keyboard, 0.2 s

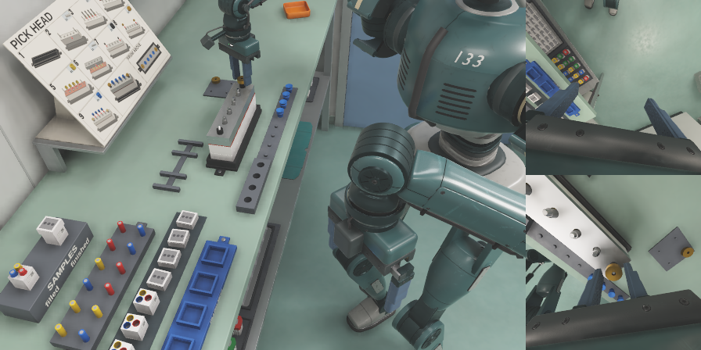R -95 703 1082, 0 100 0, -68 0 73, 35. L 107 557 368, 0 100 0, 51 0 -86, 110. Base. Camera 822, -4 70 71, 100 6 0

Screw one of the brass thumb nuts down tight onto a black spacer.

R> a1 s1 q24
